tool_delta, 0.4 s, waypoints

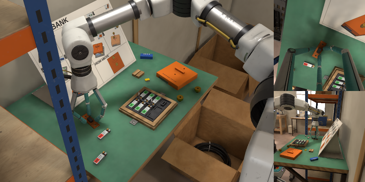R -168 714 670, 0 100 0, 72 0 69, 31, tips 0 -22 199, 19 11 199, -19 11 199. Camera 1582, 0 66 75, 100 1 0

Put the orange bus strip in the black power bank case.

R500500504500500500498t500502500i498499500m502499500
